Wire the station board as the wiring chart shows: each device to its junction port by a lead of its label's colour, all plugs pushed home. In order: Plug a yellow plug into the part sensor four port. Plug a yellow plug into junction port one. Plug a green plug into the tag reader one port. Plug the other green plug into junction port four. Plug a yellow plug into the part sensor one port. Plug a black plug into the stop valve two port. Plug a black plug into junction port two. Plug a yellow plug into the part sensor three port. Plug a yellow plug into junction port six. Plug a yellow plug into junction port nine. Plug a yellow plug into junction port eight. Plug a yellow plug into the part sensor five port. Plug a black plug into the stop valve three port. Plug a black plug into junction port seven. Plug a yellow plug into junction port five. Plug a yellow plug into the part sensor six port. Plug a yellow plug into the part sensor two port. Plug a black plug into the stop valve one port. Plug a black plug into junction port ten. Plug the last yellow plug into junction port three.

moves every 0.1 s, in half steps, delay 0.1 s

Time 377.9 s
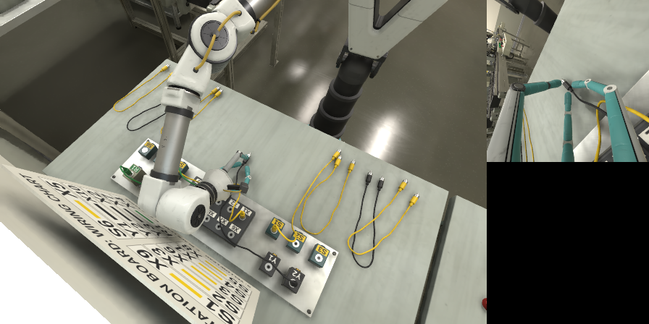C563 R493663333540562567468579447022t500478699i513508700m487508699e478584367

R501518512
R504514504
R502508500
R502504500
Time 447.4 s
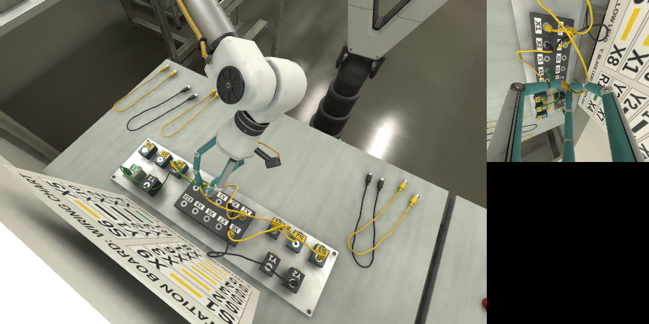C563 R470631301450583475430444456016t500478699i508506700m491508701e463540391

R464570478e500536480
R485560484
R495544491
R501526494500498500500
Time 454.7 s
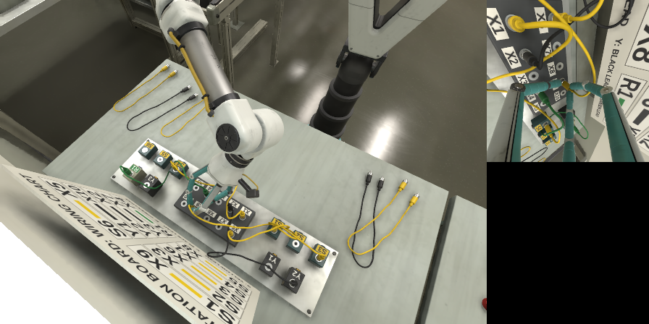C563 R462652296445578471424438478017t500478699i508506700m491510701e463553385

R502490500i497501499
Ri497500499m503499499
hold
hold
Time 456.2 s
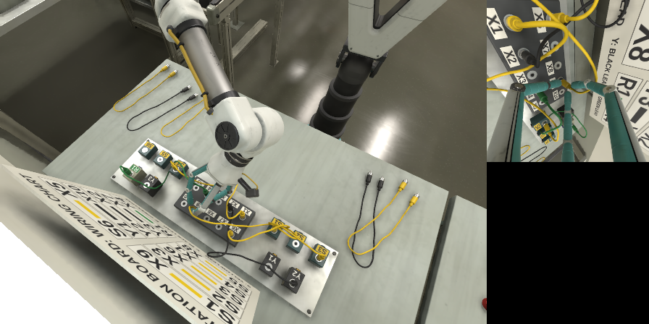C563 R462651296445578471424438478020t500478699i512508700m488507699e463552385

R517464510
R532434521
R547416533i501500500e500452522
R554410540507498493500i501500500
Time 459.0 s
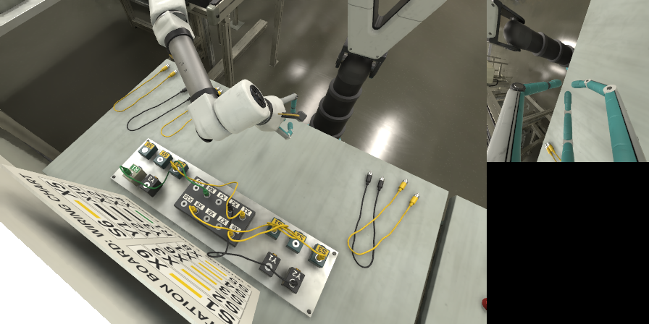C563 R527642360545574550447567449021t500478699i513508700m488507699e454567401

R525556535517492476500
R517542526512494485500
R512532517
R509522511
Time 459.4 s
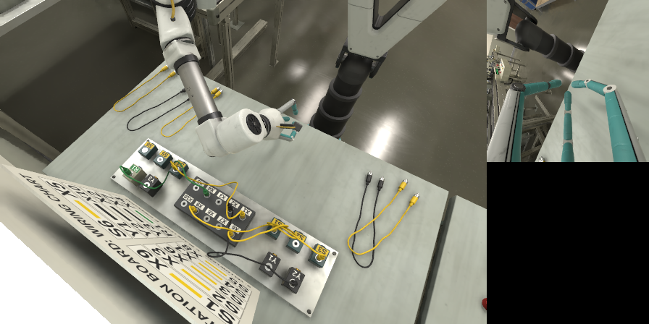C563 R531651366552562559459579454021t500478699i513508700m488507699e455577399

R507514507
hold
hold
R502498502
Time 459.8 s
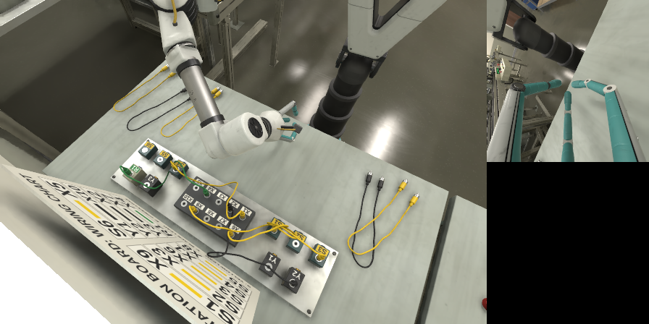C563 R532654367552562559459579454021t500478699i513508700m488507699e455579399

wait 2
B500497500
B500490500
B500479500
B500466500
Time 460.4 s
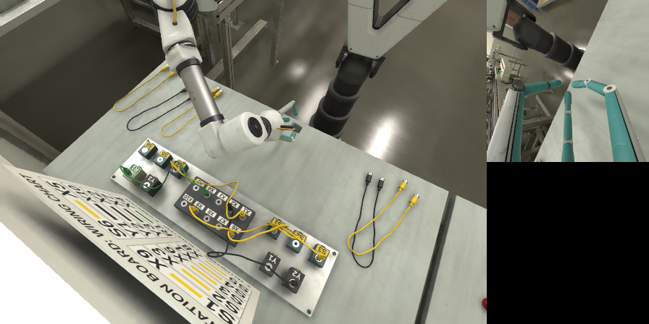C563 R531653367552562559459579454021t500478699i513508700m489507699e454579400

B500455500
B500446500
B500440500
B500436500
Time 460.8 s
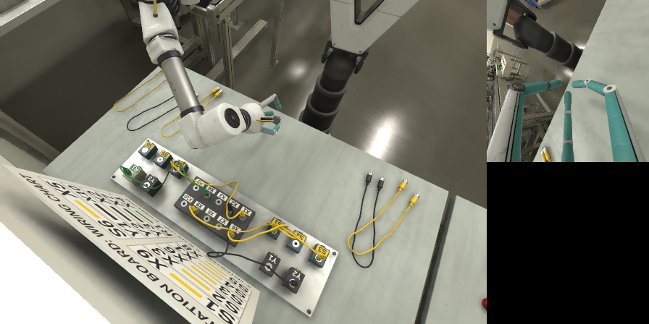C563 R516653375552562559459579454021t500478699i513508700m488507699e439579408

B500434500
B500434499
B500435499
B500439500
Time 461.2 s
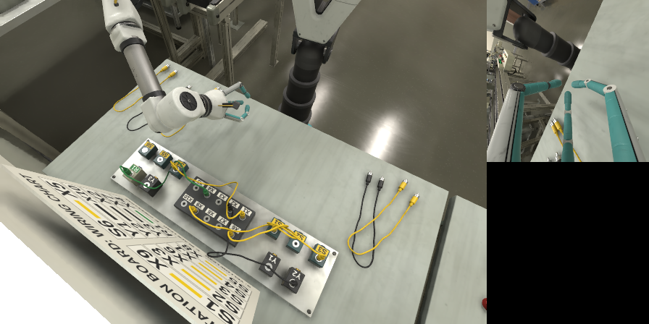C563 R491654387552562559459579454021t500478699i513508700m488507699e415579419

B500444500
B500452500
B500462500
B500473500
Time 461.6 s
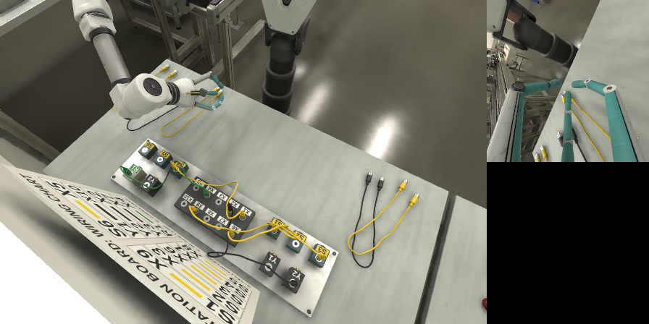C563 R468654399552562559459579454021t500478699i513508700m488507699e391579430

B500485499
hold
hold
hold
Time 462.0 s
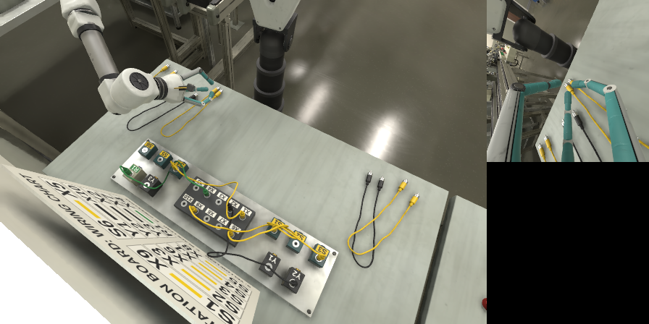C563 R463654401552562559459579454021t500478699i513508700m488507699e388579432

hold
hold
hold
hold
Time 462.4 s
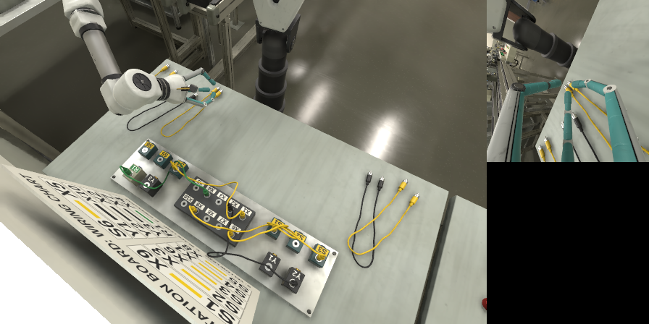C563 R465653401552562559459579454021t500478699i513508700m488507699e388579432

hold
hold
hold
R506508503
R508518503500498500500
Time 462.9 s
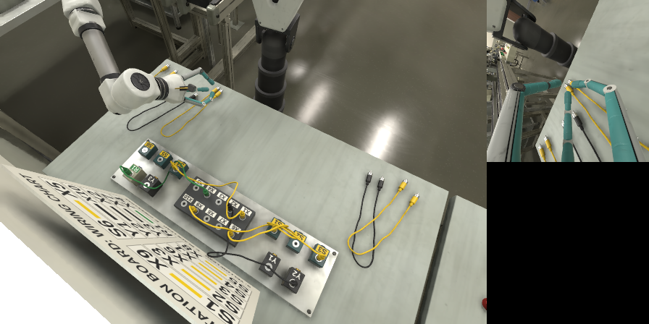C563 R464654401552562559459579454021t500478699i513508700m488507699e387579433

R510530505
R509534507500496500500
R509532507
R507524507
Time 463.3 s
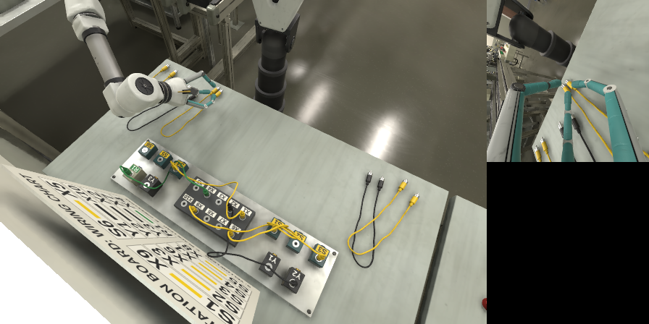C563 R465658402552561560460579454021t500478699i513508700m488507699e388581432

R506514503
R504506502
hold
hold
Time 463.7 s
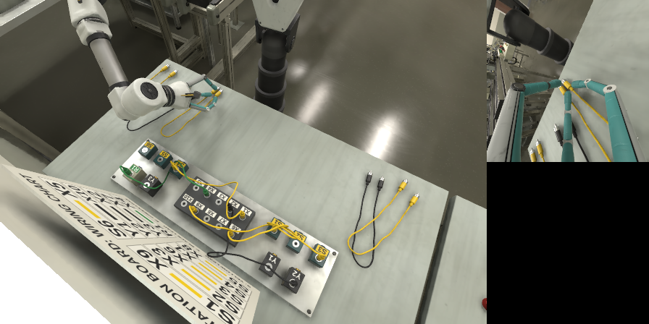C563 R465661402551561560460579453021t500478699i513508700m488507699e389583431

hold
R502498500
R502500502
R505508513500496500500
R510518525
R511524527500496500500
R508522521
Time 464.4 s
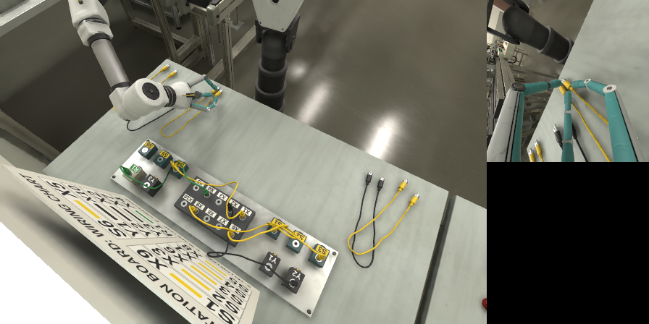C563 R466663405550561561461579453021t500478699i513508700m488507699e389584432

R503518510
R502514504
R500510500
R500508500
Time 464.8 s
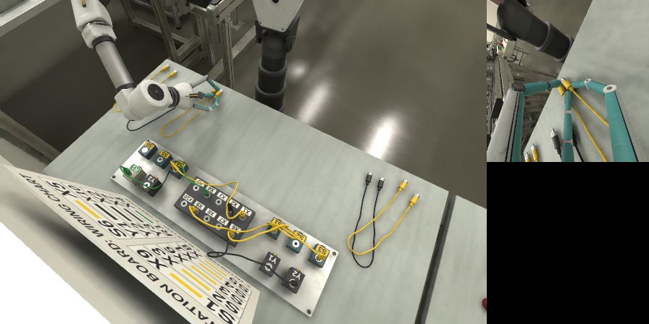C563 R466667407550561561461579452021t500478699i513508700m489507699e389585432

hold
hold
Ri500504500
Ri500506500
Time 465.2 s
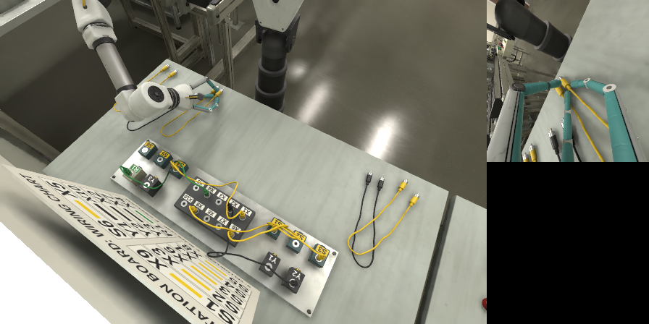C563 R466668406550561561461579453020t500478699i513506699m489506699e389586432

Ri500507500
Ri501508501m499502501
hold
Ri500507502
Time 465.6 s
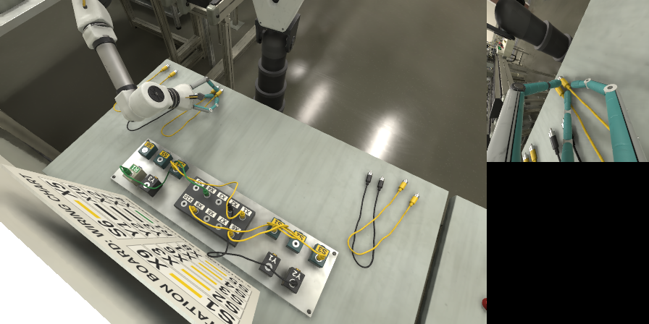C563 R466668406550561561461579453020t500478699i513507699m489506699e389586432

hold
Ri499506501
Ri500506501m499502500
Ri501506502m500503500
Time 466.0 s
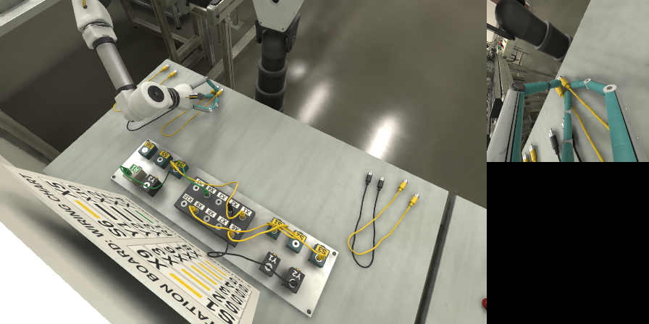C563 R466667406550561561461579452020t500478699i513507699m488506700e389586432

hold
hold
Ri502507501
Ri503508501
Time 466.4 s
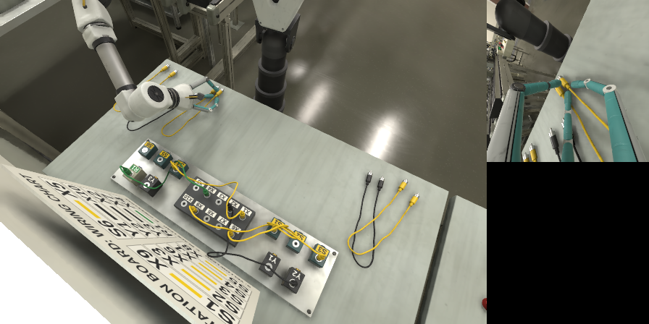C563 R466667406550561561461579452020t500478699i513507700m489507699e389586432

Ri504508501
Rm499502501
R502500502i504508502
R504498502
R506494503
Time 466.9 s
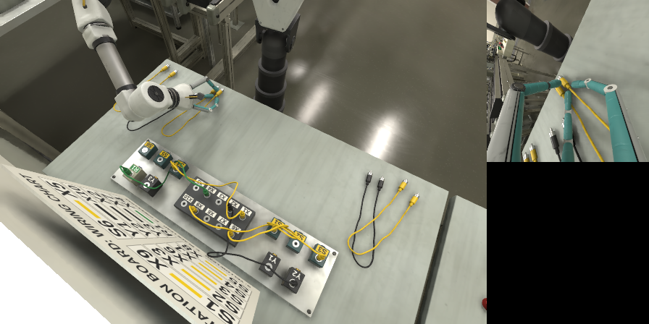C563 R466667406550561561461579453021t500478699i513507699m489507699e389586432

R507494507
R509496509i500499500m500498499e498492504
R509500509i500496500m500498499
R502498500i499493500
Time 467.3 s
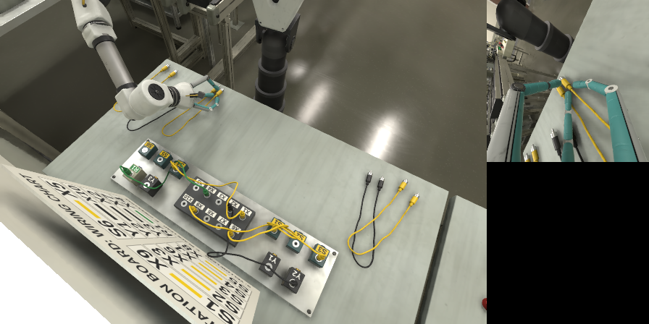C563 R466667407550562561461579452022t500478699i514509700m489507699e389585433

Ri499498500
Ri500501500
Ri500503500
hold
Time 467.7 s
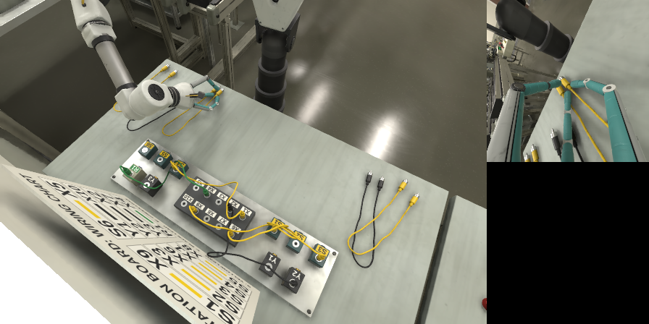C563 R466667407550561561461579453020t500478699i513506700m489506699e389585432

hold
hold
hold
hold
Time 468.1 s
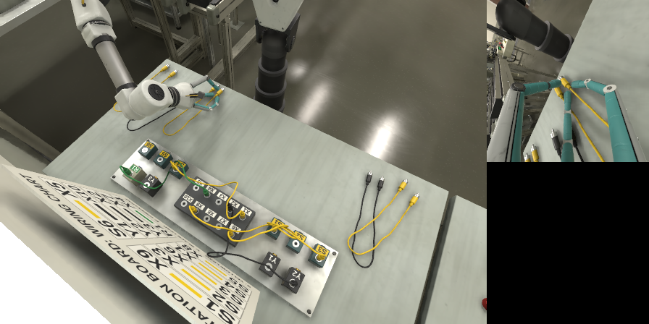C563 R466667407550561561461579452020t500478699i513507700m489506699e389585432

hold
hold
hold
hold
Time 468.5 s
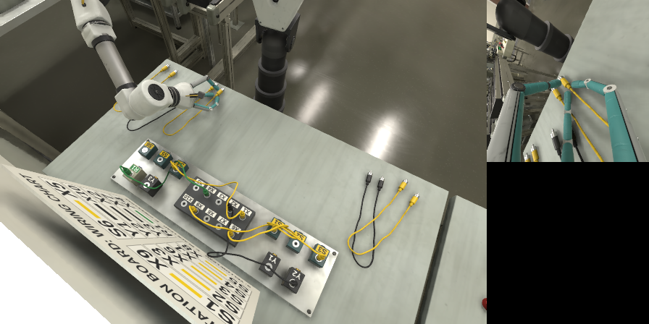C563 R466667407550561561461579452020t500478699i513507700m489506699e389585432

hold
hold
hold
hold
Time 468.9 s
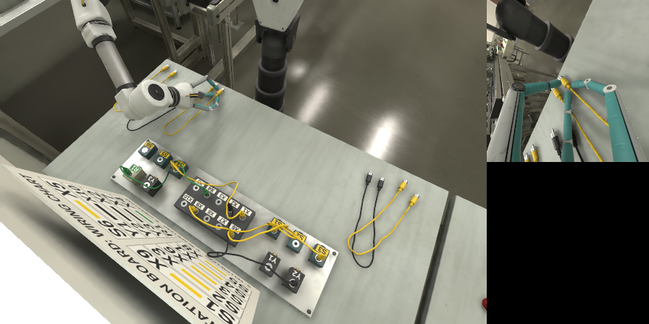C563 R466667407550561561461579453020t500478699i513507700m489506699e389585432

hold
hold
hold
hold
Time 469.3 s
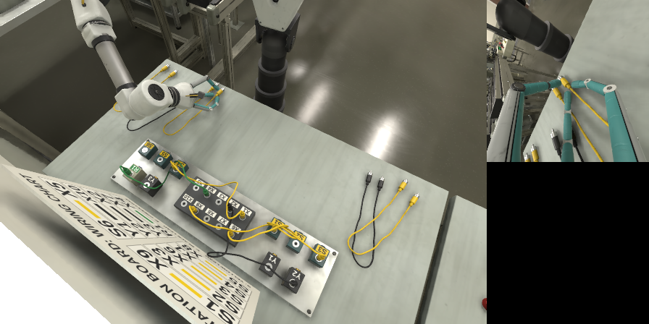C563 R466667407550561561461579453020t500478699i513507700m489506699e389585432

hold
hold
hold
hold
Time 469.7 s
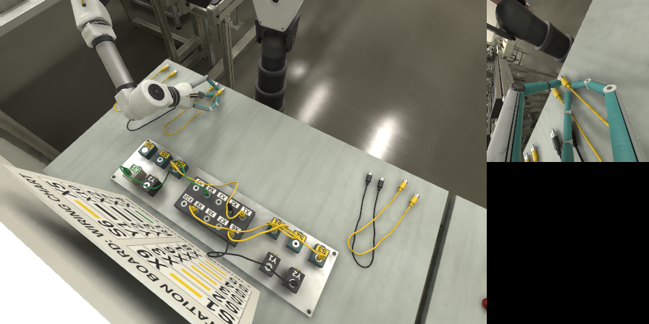C563 R466667407550561561461579453020t500478699i513507700m489506699e389585432

hold
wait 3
R506498505
R509498509500498500500
R513500513
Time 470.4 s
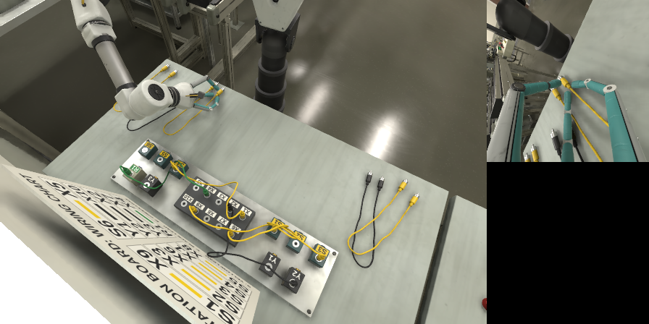C563 R466667407550561561461579452020t500478699i513507700m489506699e389585432

R513500513
R511502509
R506502505
R504504500
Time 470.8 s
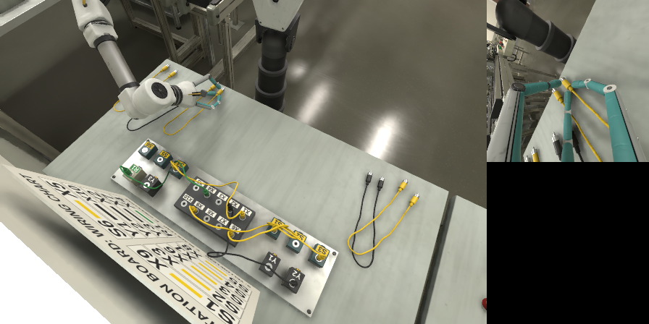C563 R468667409549561562462579452020t500478699i513507700m489506699e389585433

R502504498
hold
Ri501503500
Ri502505501m500502501
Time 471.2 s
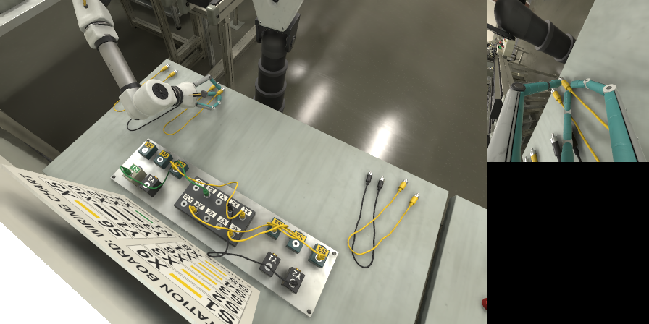C563 R468668409549561562462579452019t500478699i512506699m488505699e389586433

Ri503507501m501503501
Ri503509502m501504501
Rm502504501
Rm501505501
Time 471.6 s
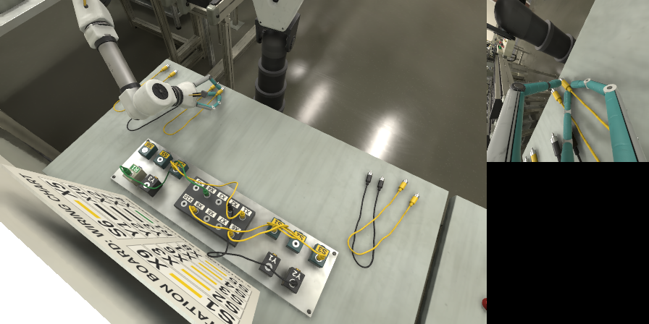C563 R468668409549561562462579452020t500478699i513506699m489506699e389586433

Ri503508502
hold
hold
hold
hold
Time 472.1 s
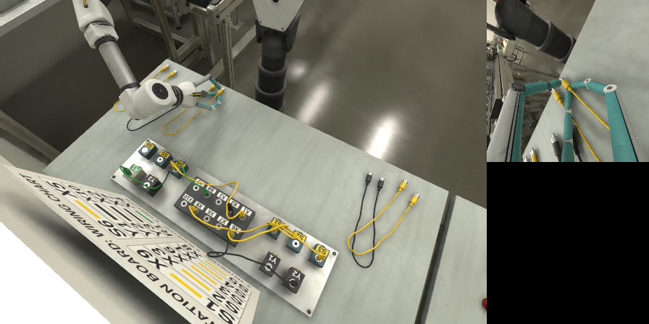C563 R468667409550561562462579452020t500478699i513507699m490506700e389586433

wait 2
Ri497499501m504497500
hold
Ri496499501m504497500
Ri495501501
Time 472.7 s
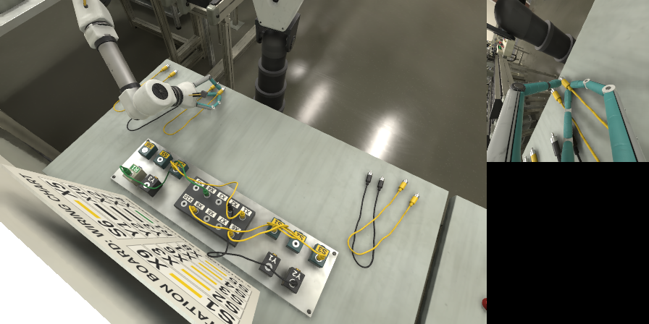C563 R468668409550561562462579452016t500478699i511505700m492505700e389586432

Ri494502500m503499499
R502498502i492502499m503500498
Ri492502498m502502498
Ri491502497m503503498
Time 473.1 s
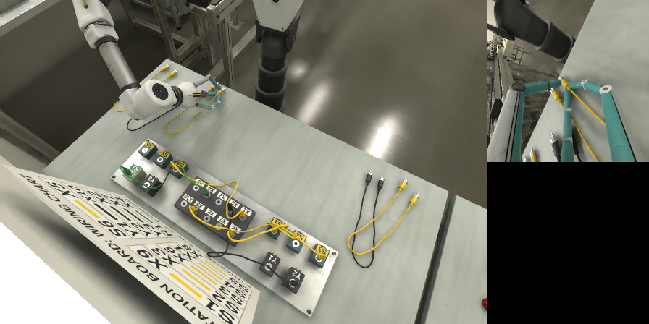C563 R468668409550561562462579452015t500478699i509504701m491504700e389586433

Rm505502498
Ri494501498m508501498
Ri496500498m508502499
Ri497499498
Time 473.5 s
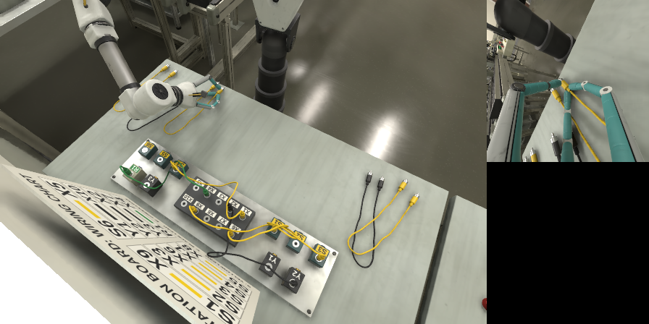C563 R468668409549561562462579452015t500478699i506505699m489505699e389586433

Ri498498499m507502500
hold
hold
Ri496498500m504498499
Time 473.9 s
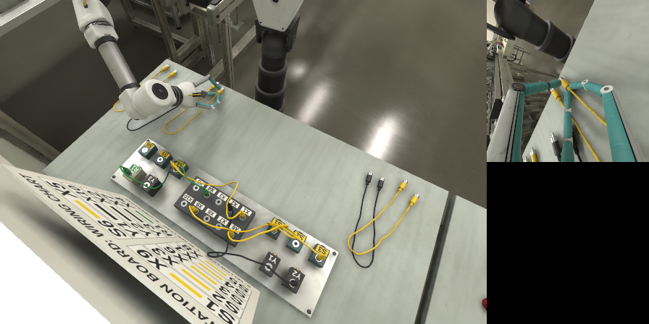C563 R468668409549561562462579452015t500478699i509504700m492505700e389586433

Ri495499500m506497498
Ri495500500m507496497
Ri493500499m508497497
Ri491501498m509499497
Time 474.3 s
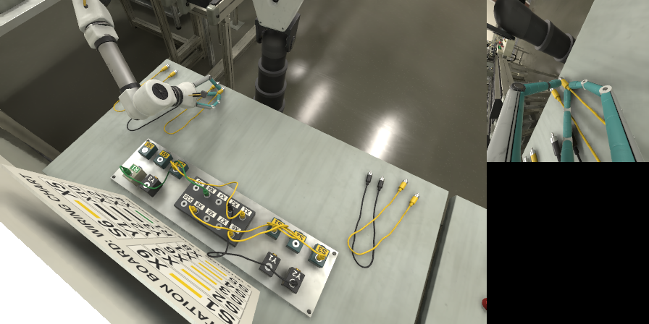C563 R468668409549561562462579452014t500478699i509504701m492503700e389586433

Ri489501497m510501498
hold
hold
hold
